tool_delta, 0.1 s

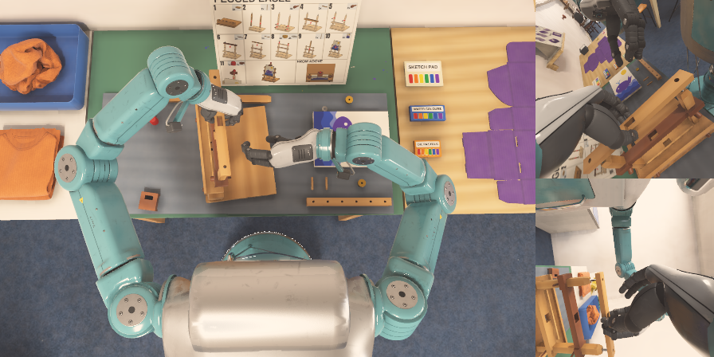R -13 770 213, -62 65 44, -77 -43 -46, 44, tips 15 17 124, 24 77 125, 6 76 125. L -107 817 287, -22 98 -3, -97 -22 -9, 19, tips 16 -29 124, 24 -63 125, 6 -63 126. Base. Camera 1154, 0 98 18, 100 0 0

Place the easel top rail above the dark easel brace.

R500500500500500500499t500500500i500501500m500499500 L500500500500500500485t500487497i499506498m500506498 B500500500
